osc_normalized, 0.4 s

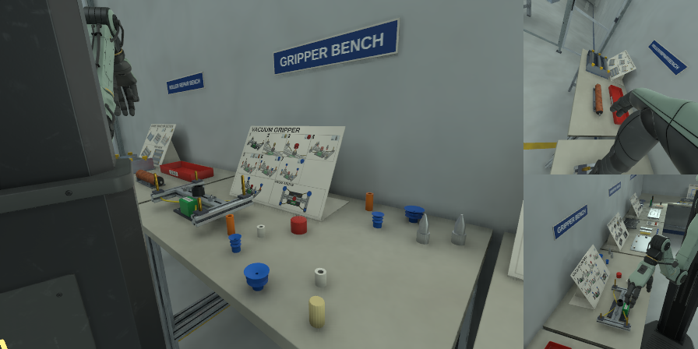R 538 -125 1207, -1 0 -100, 97 -23 -1, 115, tips 19 -12 148, 30 125 149, 8 125 150, -13 48 80. Base. Camera -459 -138 1193, 87 -42 -26, -45 -89 -7

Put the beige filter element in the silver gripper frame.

[0.000, 0.000, 0.000, 0.000, 0.000, 0.000, -1.00, 0.000, 0.000, 0.000, 0.000, 0.000, 0.000, 0.000, 0.000, 0.000, 0.000, 0.000, 0.000, -0.536, 0.001, -0.002]
